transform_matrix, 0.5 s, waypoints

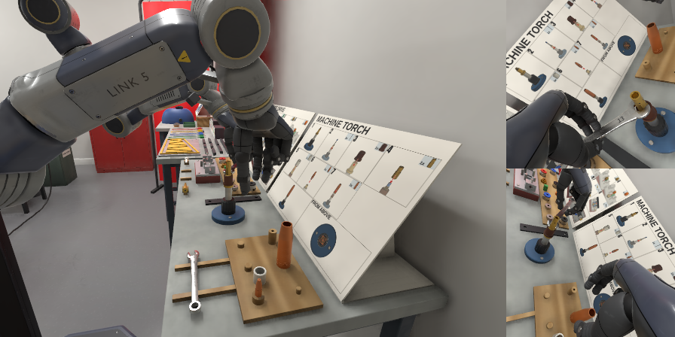R 526 -238 183, -1 0 -100, 62 79 0, 47, tips 15 16 125, 24 78 126, 6 78 126, -10 40 66, -22 39 59. L 554 38 135, 3 -2 -100, -85 53 -4, 9, tips 15 -34 124, 24 -58 125, 7 -58 126, -11 -43 56, -22 -42 51. Base. Camera 432 -605 328, 23 92 -32, 97 -23 4
right matrix: -0.785 0.619 -0.007 0.526 0.619 0.785 0.004 -0.238 0.008 -0.002 -1.000 0.183; gripper: 0.047; thumb: 0.015 0.016 0.125; index: 0.024 0.078 0.126; middle: 0.006 0.078 0.126; ring: -0.010 0.040 0.066; little: -0.022 0.039 0.059
left matrix: -0.525 -0.850 0.032 0.554 -0.851 0.525 -0.021 0.038 0.001 -0.039 -0.999 0.135; gripper: 0.009; thumb: 0.015 -0.034 0.124; index: 0.024 -0.058 0.125; middle: 0.007 -0.058 0.126; ring: -0.011 -0.043 0.056; little: -0.022 -0.042 0.051
base: 0.000 0.000 0.000

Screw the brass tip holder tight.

right matrix: -0.778 0.629 -0.004 0.526 0.629 0.778 0.010 -0.238 0.010 0.005 -1.000 0.183; ring: -0.010 0.039 0.065; little: -0.021 0.039 0.059
left matrix: -0.532 -0.846 0.033 0.553 -0.847 0.532 -0.023 0.035 0.002 -0.040 -0.999 0.135; gripper: 0.000; thumb: 0.017 -0.045 0.121; index: 0.023 -0.054 0.123; middle: 0.006 -0.053 0.124; ring: -0.011 -0.043 0.055
